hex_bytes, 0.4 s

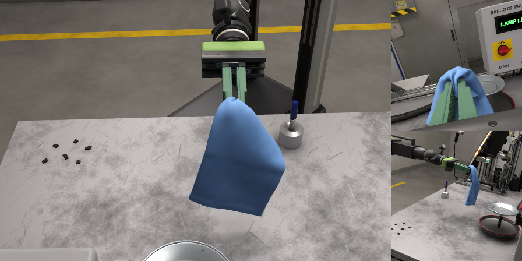R 46 497 588, -3 10 -99, -100 -1 3, 8. Camera 756, -2 68 73, 100 4 0

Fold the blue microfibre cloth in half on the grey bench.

800800800800800800F53
